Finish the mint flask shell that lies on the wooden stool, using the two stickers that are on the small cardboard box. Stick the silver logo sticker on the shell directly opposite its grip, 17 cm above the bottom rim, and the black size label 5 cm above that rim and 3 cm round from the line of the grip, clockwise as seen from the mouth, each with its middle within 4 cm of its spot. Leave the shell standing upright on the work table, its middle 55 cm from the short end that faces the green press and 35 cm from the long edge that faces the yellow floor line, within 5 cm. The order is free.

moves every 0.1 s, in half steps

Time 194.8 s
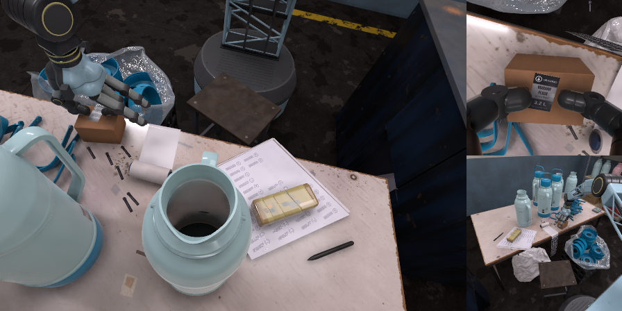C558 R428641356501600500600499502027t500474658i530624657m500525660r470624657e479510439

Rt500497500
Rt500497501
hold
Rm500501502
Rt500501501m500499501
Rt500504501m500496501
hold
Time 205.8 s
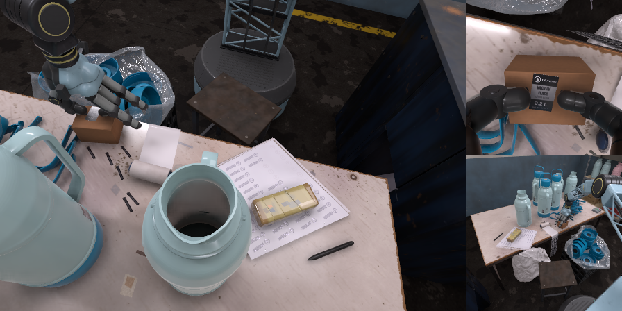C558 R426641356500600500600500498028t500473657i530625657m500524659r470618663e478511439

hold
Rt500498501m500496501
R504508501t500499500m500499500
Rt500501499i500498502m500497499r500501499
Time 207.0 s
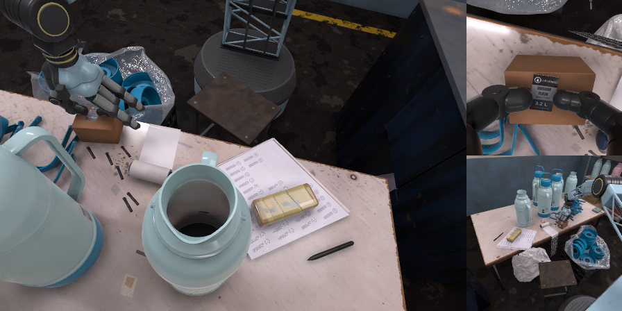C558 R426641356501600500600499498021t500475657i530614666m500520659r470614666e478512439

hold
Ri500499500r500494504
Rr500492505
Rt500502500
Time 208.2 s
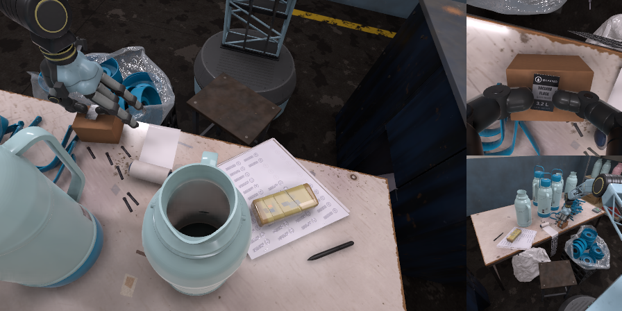C558 R426639356501600500600499498019t500476657i530611667m500519659r470611668e478510439

hold
Rr500501499
R500500500
hold
R500498500
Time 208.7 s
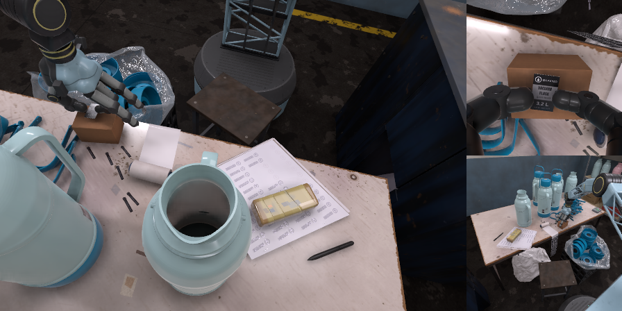C558 R426638356501600500600499498019t500476657i530612666m500519659r470612666e478510439

R502494501500510500500r500501500
R504486501500522500500
R506476500499536502500
R508470501499546502500e529472492
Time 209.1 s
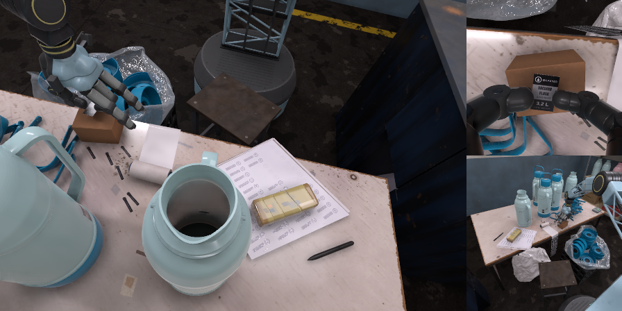C558 R427636356501600500599499483019t500476657i530612666m500519659r470613666e480507439

R510464502500556500500
R512462503500562500500
R513460501502564501500
R517466500502564501500
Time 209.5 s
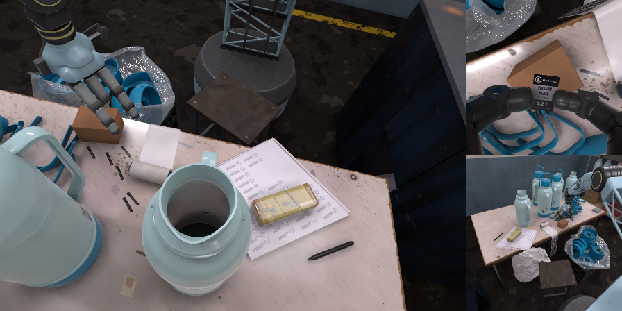C558 R430627356500600500579500438019t500476657i530612666m500519659r470613666e487501438

R525472497502564501500
R531478497500564500500
R540484497500562500500
R543488495500562500500
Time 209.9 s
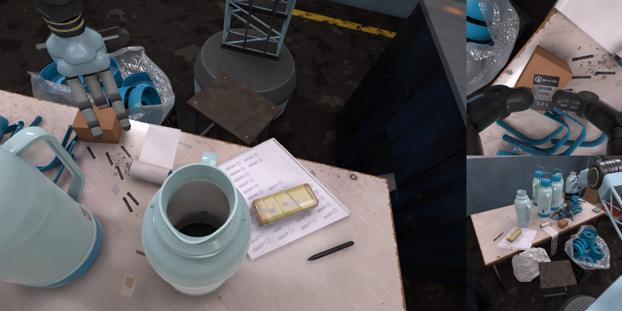C558 R437623355500600500542500409019t500476657i530612666m500519659r470613666e495495436

R545490494502564501500
R546488492502564501500
R547488495500564500500
R545490494500564500500e553486485
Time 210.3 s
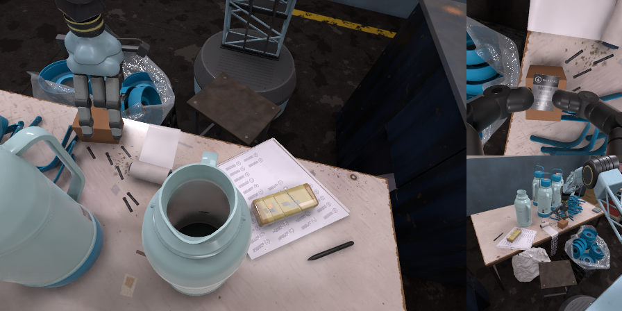C558 R445621354500600500501500400019t500476657i530612666m500519659r470613666e505492433

R545490496500564500500e556488483
R546490492500562500500
R545490494500562500500
R543488494500564500500
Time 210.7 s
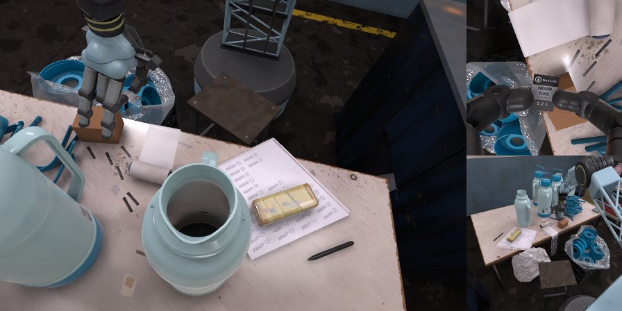C558 R456619353500600500451500413019t500477657i530612666m500519659r470613666e516489430

R545490494502564501500
R545490494500564500500
R545490494500564500500
R545488496500566500500
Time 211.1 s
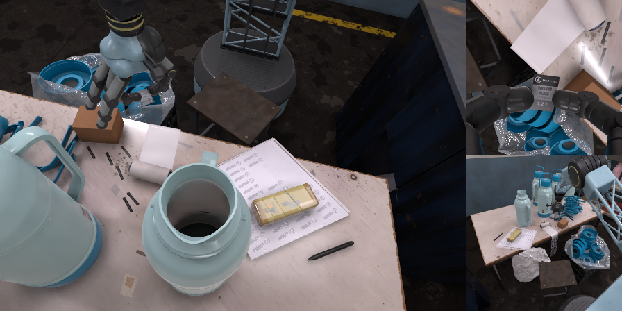C558 R465616352500600500416500446019t500477657i530612666m500519659r470613666e527487428

R545490494500564500500
R545490494500564500500
R545490494500562500500e557502492
R543490494500560500500
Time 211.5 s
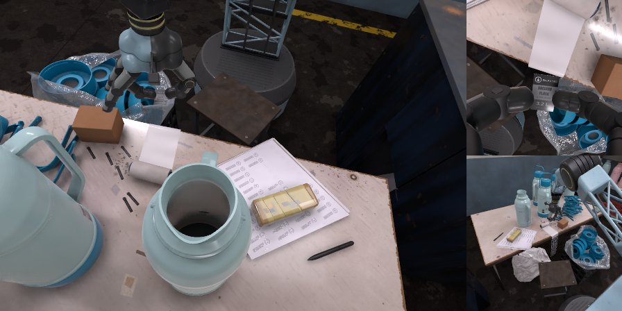C558 R475614350500600500401500490019t500477657i530612666m500519659r470613666e538487427

R539492494500552500500
R531492497500546500500
R527494498500538500500
R523496496500530500500
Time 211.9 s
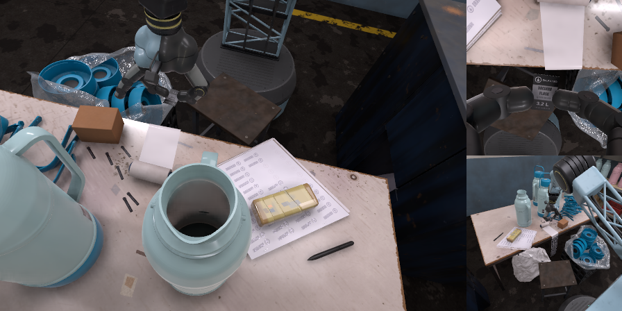C558 R482613350500600499402500522019t500477657i530612666m500519659r470613666e547487426

R512498498502516501500
R503498499
R500500500500500500500
hold
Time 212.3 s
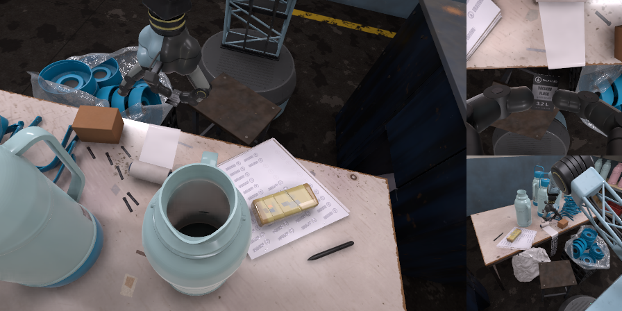C558 R483613350500600500404500527019t500477657i530612666m500519659r470613666e548487426

R503500499
R507502492495500502500
R516504482488502504500
R527504474481504505500
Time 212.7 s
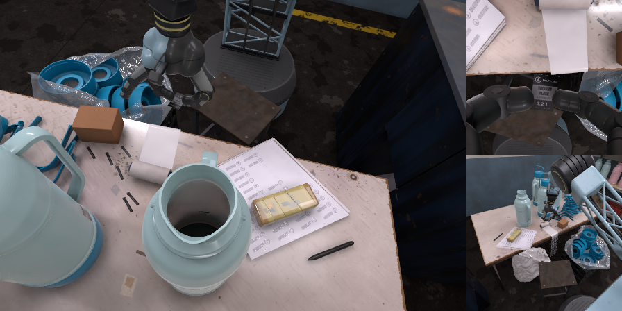C558 R485613347498600494404500528019t500477657i530612666m500519659r470613666e550486427

R536508465475504509500
R543510457470504512500
R550512451465506512500
R548512450464506514500
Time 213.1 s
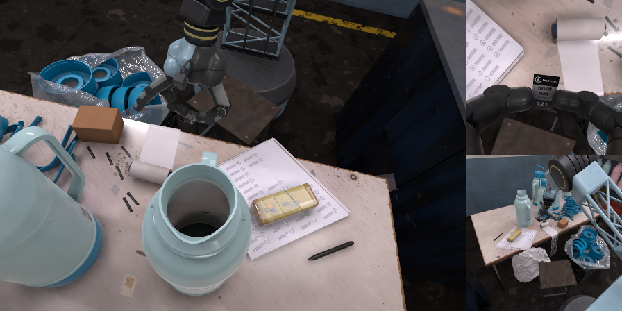C558 R494616337490596473405499531019t500477657i530612666m500519659r470613666e556482430

R548512450464506514500
R550514449463506513500
R550514451463506511500
R540510460470504510500
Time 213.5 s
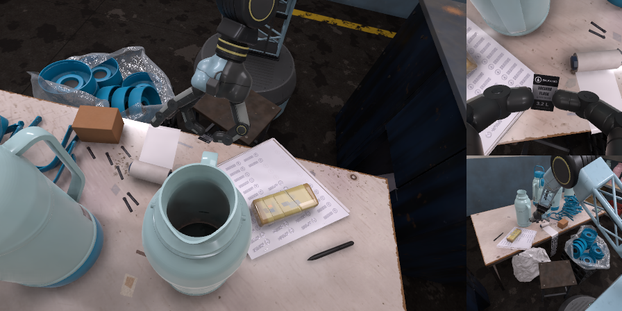C558 R504618326481585451407499536019t500477657i530612666m500519659r470613666e556478432

R528510472479502509500
R522508477482502508500
R522506477483502506500
R524506473480504507500
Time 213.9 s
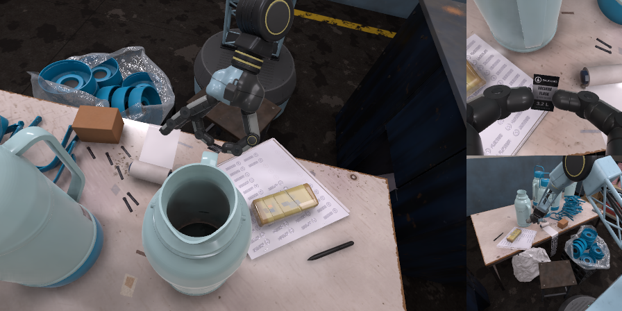C558 R509620321475577442407499538019t500477657i530612666m500519659r470613666e543477433

R531512465472506510500
R533518461466506515500
R527522464466506516500t500501500
R526524467467508519500
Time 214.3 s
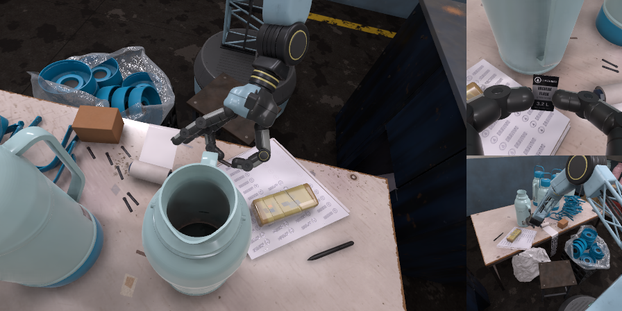C558 R514623314466562430409497542019t500477657i530612666m500519659r470613666e531485429

R522526472468508522500
R519528473468508522500
R520528471468508522500m500498500
R520530471468510520500t500501500
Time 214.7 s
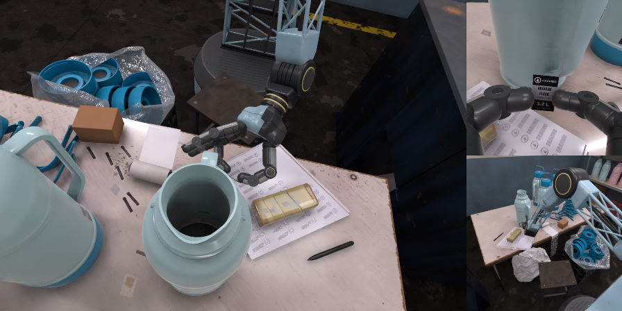C558 R517627308453540421413494549018t500477657i530612666m500519659r470613666e537500420

R519530473468510520500
R515530474470508521500t500502500
R508532473473506519500
R504534474476504516500
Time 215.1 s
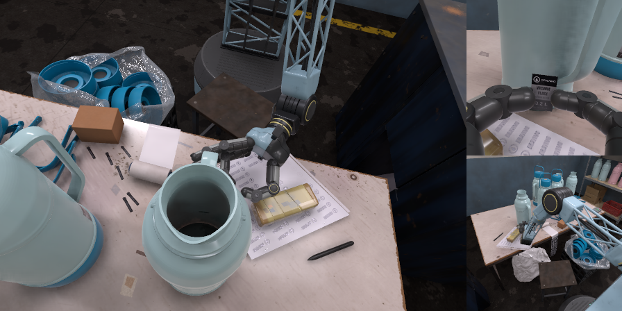C558 R520632302444517419417493555016t500478657i530612666m500517659r470613666e546520413

R495538474480502513500t500501500m500499500
R490536477485500511500t500501500
R488530480488500508500m500499500
R494518489t500501500m500498500
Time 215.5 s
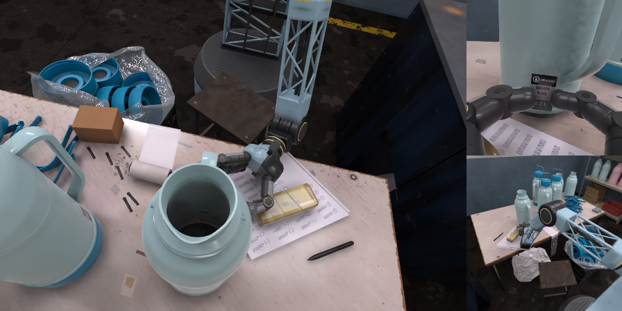C558 R518640297442503418418493558014t500479657i530612666m500516659r470613666e548537411

R498508495t500501500
hold
Rt500502500
Rm500499500
R496504494i500502499r500501499
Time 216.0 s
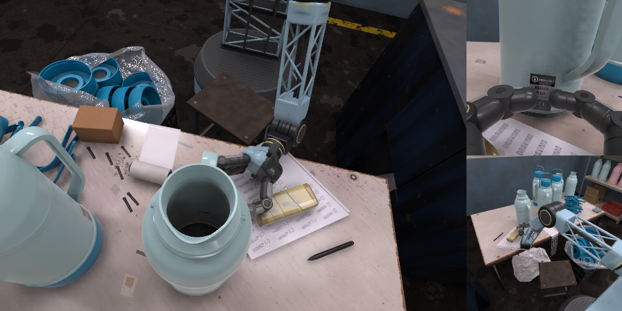C558 R518640296442502418418493557011t500480658i530612666m500515660r470613666e548539410

R491510484497498501500t500499500i500506496m500501500r500506496
R487512478497496501500i500510492m500503500r500510492
R487508480t500498500i500510492m500504500r500510491
R489502485m500504500r500507494
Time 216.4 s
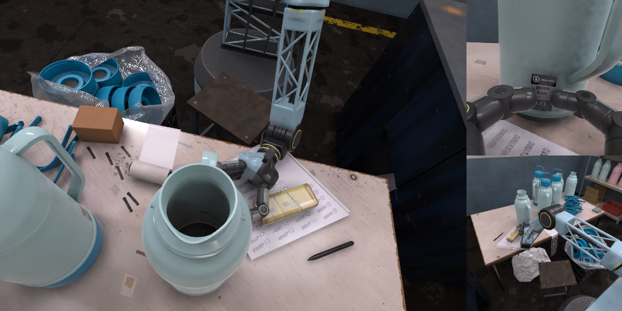C558 R516642292444501417418493556014t500480658i530621660m500517660r470621660e547543410

hold
hold
Rm500501501
hold
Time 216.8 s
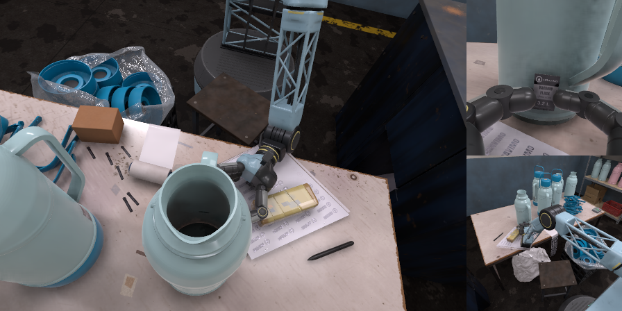C558 R515642291444501417417494556017t500479658i530625657m500520660r470625657e547544410

R499500497
R497500497498500499500
R495500496
Rm500499500
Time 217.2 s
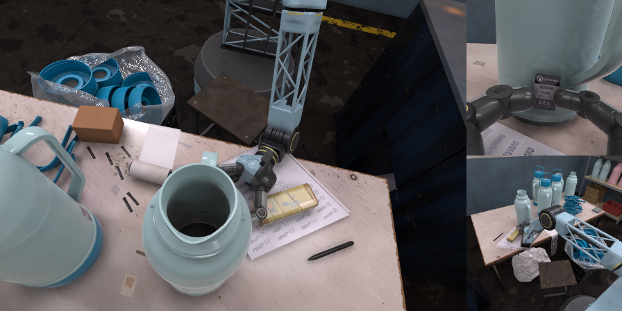C558 R515642291444501417417494556018t500479657i530625657m500520661r470625657e547544410

hold
hold
hold
R501500498
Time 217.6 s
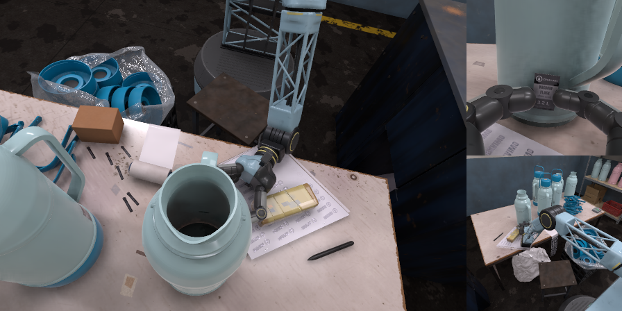C558 R515642291444501417417494556017t500479658i530625657m500519660r470625657e547545410

R499500497m500499499
hold
hold
hold
hold
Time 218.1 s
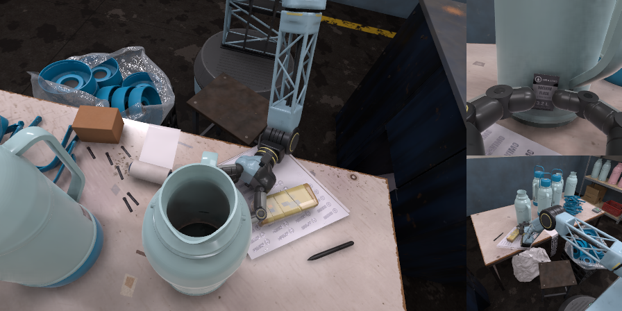C558 R515642290444501417417494556017t500479658i530625657m500519660r470625657e547545410

R499500497
hold
hold
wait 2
R498498499m500500501
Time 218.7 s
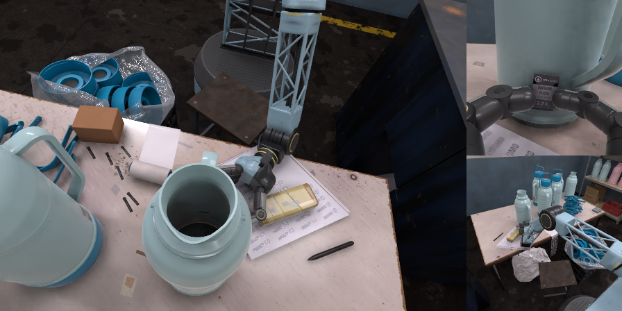C558 R515642290444501417417494556017t500479658i530625657m500519660r470625657e546545410

hold
hold
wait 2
R500500500
R499500497
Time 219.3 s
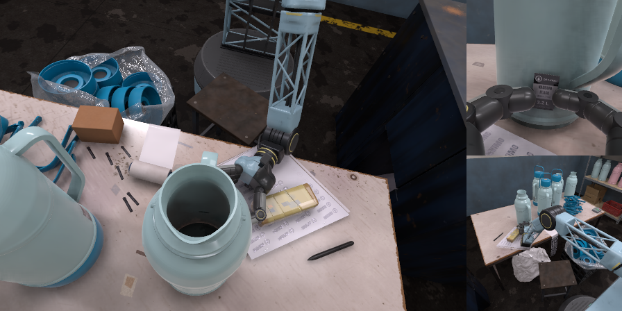C558 R514642290444501417417494556017t500479658i530625657m500519661r470625657e546545410

Rm500500499
hold
hold
hold
Rm500501500
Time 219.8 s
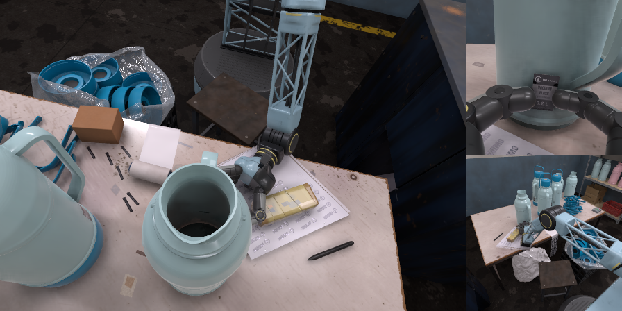C558 R514642290444501417417494556017t500479658i530625657m500519660r470625657e546545410

hold
hold
R498500499
hold
R498500499
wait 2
R501500498
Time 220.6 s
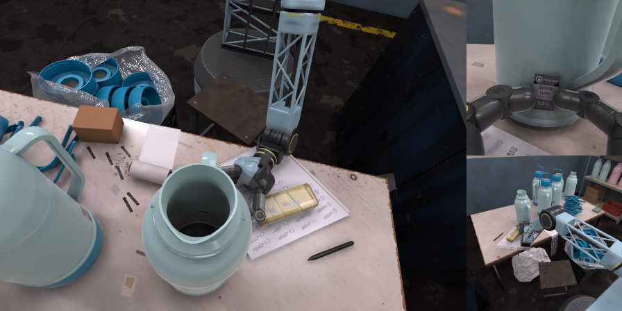C558 R514642289444501417417494556017t500479658i530625657m500519660r470625657e546545410

R499500497m500499500
Rm500499501
hold
hold
